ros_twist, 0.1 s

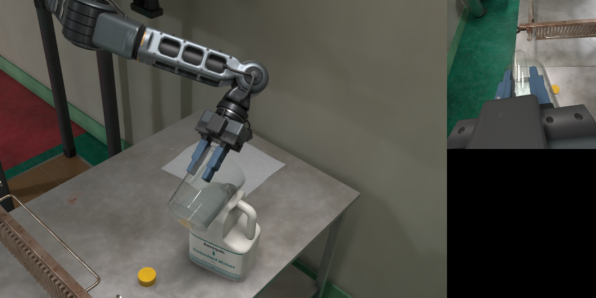R 1002 -161 1095, 14 -79 -60, -98 -17 0, 26. Camera 1514 -700 1736, -51 60 -61, 74 67 5

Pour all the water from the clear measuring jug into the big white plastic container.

twist: {linear: {x: -0.005, y: 0.009, z: 0.007}, angular: {x: -0.04, y: -0.03, z: 0.00}}
gripper: {position: 0.000}
